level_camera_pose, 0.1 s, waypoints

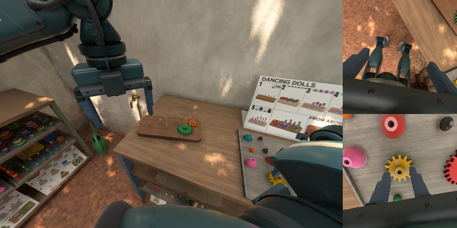R 407 437 188, 0 100 0, 96 0 -29, 36. L -112 176 217, 0 100 0, 92 0 39, 110. Base. Camera 488, 0 62 78, 100 0 0
R602609297500600500596500471036 L472544304500600500592500539110 B500500500

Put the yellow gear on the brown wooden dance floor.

R602612297 B499500500
